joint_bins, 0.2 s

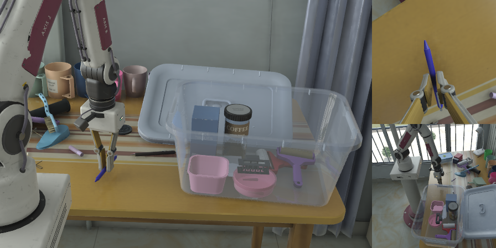R joints 23 34 132 3 11 -10, 375 -151 47, 6 -1 -100, 28 96 0, 9. Camera -799 -334 779, 89 -2 -46, 0 -100 4

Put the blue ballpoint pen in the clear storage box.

128 104 126 123 155 155 0
